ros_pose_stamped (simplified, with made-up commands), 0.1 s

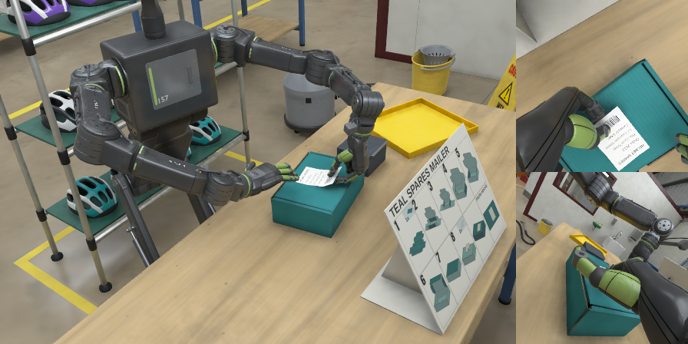R 495 45 955, -9 49 -87, -6 87 50, 22, tips 91 68 74, 21 104 125, 4 106 125, -13 107 122, -29 103 103. L 544 210 954, -61 -41 -67, -66 -20 72, 0, tips 15 -43 123, 21 -55 124, 7 -51 124, -10 -43 56, -22 -42 51. Base. Camera 1413 -617 1768, -69 46 -55, 59 80 -7
right_pose: {position: {x: 0.4953, y: 0.0448, z: 0.9548}, orientation: {x: 0.041, y: -0.965, z: -0.255, w: 0.036}}
right_gripper: {position: 0.0221}
right_thumb: {thumb_x: 0.0908, thumb_y: 0.0681, thumb_z: 0.0738}
right_index: {index_x: 0.0206, index_y: 0.1039, index_z: 0.1248}
right_middle: {middle_x: 0.0042, middle_y: 0.1065, middle_z: 0.1252}
right_ring: {ring_x: -0.0129, ring_y: 0.1073, ring_z: 0.1217}
right_little: {little_x: -0.0290, little_y: 0.1031, little_z: 0.1027}
left_pose: {position: {x: 0.5436, y: 0.2096, z: 0.9536}, orientation: {x: 0.758, y: -0.512, z: -0.153, w: 0.373}}
left_gripper: {position: 0.0000}
left_thumb: {thumb_x: 0.0154, thumb_y: -0.0433, thumb_z: 0.1229}
left_index: {index_x: 0.0214, index_y: -0.0548, index_z: 0.1238}
left_middle: {middle_x: 0.0069, middle_y: -0.0515, middle_z: 0.1240}
left_ring: {ring_x: -0.0105, ring_y: -0.0433, ring_z: 0.0556}
left_little: {little_x: -0.0220, little_y: -0.0416, little_z: 0.0511}
base: {forward: 0.0000, left: 0.0000, turn_left: 0.000}

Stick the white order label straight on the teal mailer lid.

right_pose: {position: {x: 0.4875, y: 0.0732, z: 0.9446}, orientation: {x: 0.041, y: -0.965, z: -0.255, w: 0.036}}
right_gripper: {position: 0.0222}
right_thumb: {thumb_x: 0.0908, thumb_y: 0.0682, thumb_z: 0.0738}
right_index: {index_x: 0.0208, index_y: 0.1056, index_z: 0.1240}
right_little: {little_x: -0.0284, little_y: 0.1045, little_z: 0.1025}
left_pose: {position: {x: 0.5439, y: 0.2095, z: 0.9535}, orientation: {x: 0.759, y: -0.512, z: -0.153, w: 0.373}}
left_gripper: {position: 0.0001}
left_thumb: {thumb_x: 0.0163, thumb_y: -0.0587, thumb_z: 0.1167}
left_index: {index_x: 0.0203, index_y: -0.0433, index_z: 0.1185}
left_middle: {middle_x: 0.0044, middle_y: -0.0367, middle_z: 0.1141}
left_ring: {ring_x: -0.0107, ring_y: -0.0436, ring_z: 0.0553}
left_little: {little_x: -0.0215, little_y: -0.0415, little_z: 0.0512}
base: {forward: -0.0001, left: 0.0000, turn_left: 0.000}
